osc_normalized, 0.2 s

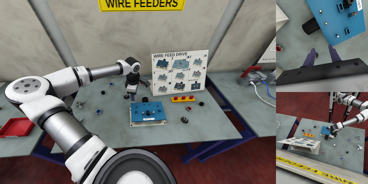R 685 -9 99, -1 -1 -100, -96 26 1, 44. Base. Head -4 47. Camera 250 -5 599, 68 -5 -73, -7 -100 0

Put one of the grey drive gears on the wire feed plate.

[0.248, 0.165, -0.083, 0.009, 0.012, 0.178, 0.20, 0.000, 0.000, 0.000, 0.000, 0.000]
